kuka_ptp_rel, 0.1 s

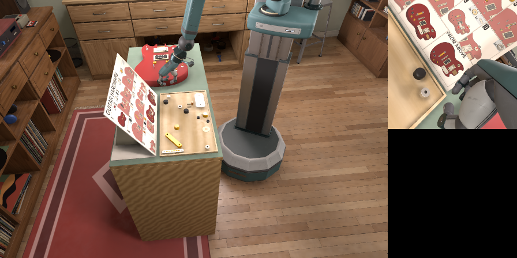R joints 48 60 105 -21 -5, 438 -409 926, -4 -4 -100, 71 -70 0, 10, tips 18 29 106, 18 65 107, 7 44 74. Torso joints 844. Base. Camera 1381 177 1728, -63 -30 -72, -41 91 -2

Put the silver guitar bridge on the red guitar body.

PTP_REL {A1 -1.82, A2 0.47, A3 -1.32, A4 0.88, A5 -2.46}
GRIP(10.5)
